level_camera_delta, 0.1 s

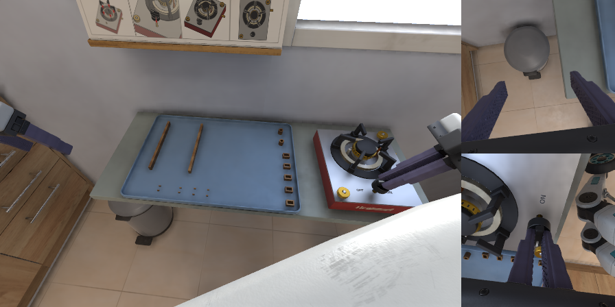R 368 416 243, -45 89 3, -8 0 -100, 11. L -447 377 316, 3 95 31, 99 0 -10, 93. Base. Head -20 52. Camera 521, 0 79 62, 100 0 0

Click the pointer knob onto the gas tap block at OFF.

R500502500500500500490 B500500500 E500500
